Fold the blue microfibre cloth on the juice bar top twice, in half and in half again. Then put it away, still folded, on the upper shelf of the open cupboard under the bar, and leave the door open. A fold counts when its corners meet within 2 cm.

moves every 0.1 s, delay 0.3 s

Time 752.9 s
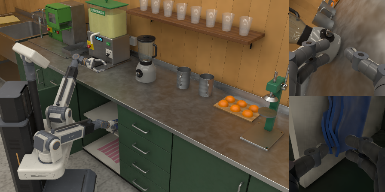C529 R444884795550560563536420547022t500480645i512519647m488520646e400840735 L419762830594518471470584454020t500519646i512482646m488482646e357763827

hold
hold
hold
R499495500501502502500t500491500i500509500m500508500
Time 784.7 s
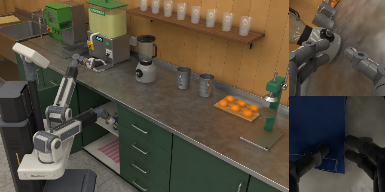C529 R443889808549580535556502417019t500482645i512518646m488518646e402834764 L419762831594518471470584454020t500519646i512482646m488482646e357763827

R500499500t500514494
Rt500507497i500494498m500492498
Rt500503499i500497499m500496499
Rt500501501i500499501m500498500
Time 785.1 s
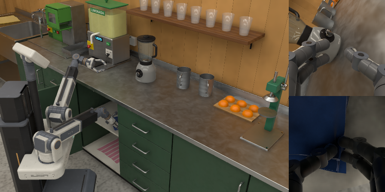C529 R443888808548581534557501418000t500493641i512509643m488510644e403834765 L419762831594518471470584454020t500519646i512482646m488482646e357763827

Rt500506498i500495499m500494498
R500498499t500513494i500489496m500488495
R500497499500500499500t500515493i500488495m500486495
hold
R499496499i500489495m500487494
R499495499t500515492i500488495m500486494
R500493500t500514493m500485494
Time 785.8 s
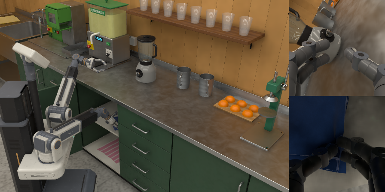C529 R444888808548581534557501418000t500493642i512507644m488509645e403834765 L419762831594518471470584454020t500519646i512482646m488482646e357763827

R500492500
R500493499
R500494499t500515492i500494498m500484493
R500495499
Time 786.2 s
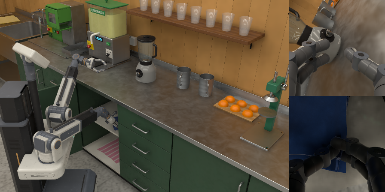C529 R443886808549580534557500418000t500495642i512500642m488509646e402832765 L419762831594518471470584454020t500519646i512482646m488482646e357763827

Rm500483493
Ri500493497
hold
Rt500516491m500483492
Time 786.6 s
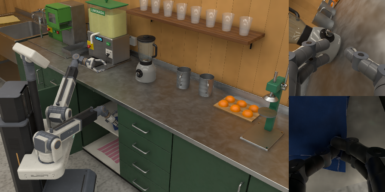C529 R443884808549581534557500418000t500496643i512500642m488509646e402831764 L419762831594518471470584454020t500519646i512482646m488482646e357763827

R498499500
R496499500499501501500
R494498500
R494497501
R493497500
R493498499
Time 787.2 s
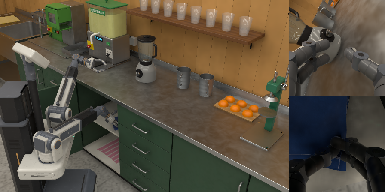C529 R442885808548581533556500417000t500495643i512499643m488509646e401830765 L419762831594518471470584454020t500519646i512482646m488482646e357763827

R495498499
R497498500
R498498500
hold
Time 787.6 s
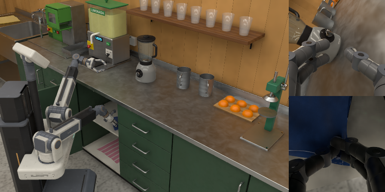C529 R440884808548581533556500417000t500495643i512499643m488509646e399830765 L419762830594518471470584454020t500519646i512482646m488482646e357763827

hold
hold
R498495499501499500500
R496491499
R496490498
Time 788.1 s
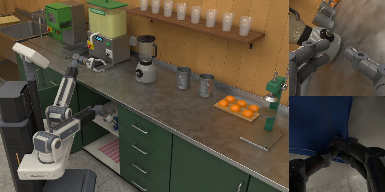C529 R439884808548581533556500417000t500495643i512499643m488509646e399830765 L419762830594518471470584454020t500519646i512482646m488482646e357763827

R497492498
R498498499
R498504499
R498508499
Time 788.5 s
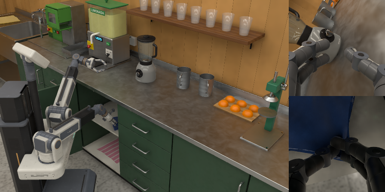C529 R438881808548581534557501418000t500495643i512499643m488509646e398828764 L419762831594518471470584454020t500519646i512482646m488482646e357763827

R498510499
R499510499
R500509499
R500506499
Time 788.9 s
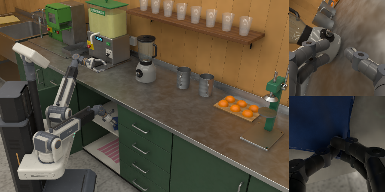C529 R437883808548581534557501418000t500495643i512499643m488509646e397829764 L419762831594518471470584454020t500519646i512482646m488482646e357763827

R500504499
hold
R500500500
hold
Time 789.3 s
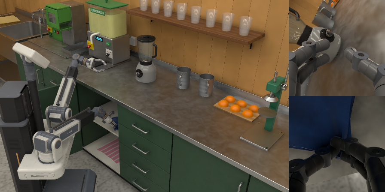C529 R437887807548581534557501418000t500495643i512499643m488509646e397833764 L419762831594518471470584454020t500519646i512482646m488482646e357763827

hold
R500496497
R501494496t500507496i500501500m500491496
R502494496t500489501i500514503m500507500
R503494496t500480502i500521503m500518500
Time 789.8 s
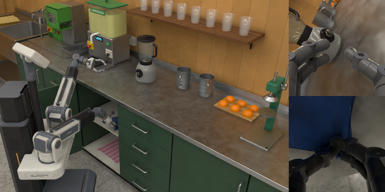C529 R437888808548581534557501418000t500495643i512499643m488509646e397833764 L419762831594518471470584454020t500519646i512482646m488482646e357763827

R504492497t500479503i500526504m500520501
R504489497t500481502i500519502
R505487498t500491501m500507500
R506486498
